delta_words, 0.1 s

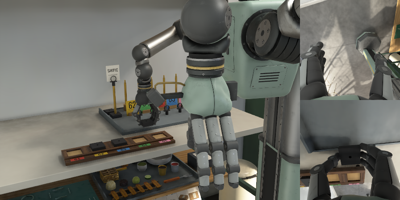R -32 476 1358, 1 100 1, 91 -1 40, 46, tips 0 -32 144, 23 31 146, 0 31 146, -23 31 146. L 86 243 494, 0 100 0, -14 0 99, 126, tips 0 76 145, 23 -74 147, 0 -74 147, -23 -74 147. Base. Camera 527, -1 27 96, 100 3 0

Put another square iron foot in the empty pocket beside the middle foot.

R left 3 up 1 near 15 tipaway 0 close 15t500533487i500480495m500481495r500481495 L right 0 B500500500
